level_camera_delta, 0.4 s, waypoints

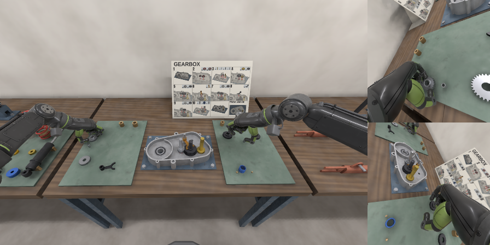R 220 445 383, 0 100 0, -77 0 64, 22, tips 16 21 106, 17 73 108, 6 44 74, -10 40 66, -22 39 60. L -435 545 464, -2 100 -3, -76 -4 -65, 17, tips 16 -24 107, 17 -69 108, 6 -44 66, -10 -40 59, -21 -40 53. Base. Head 0 43. Camera 543, 0 68 73, 100 0 0

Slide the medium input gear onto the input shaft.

R500500500t500500500i501501500m500500500r500500500l500500500 L501484501500500500485t500497499i500504499m500499499r499498498l500499499 B500500500 E501500
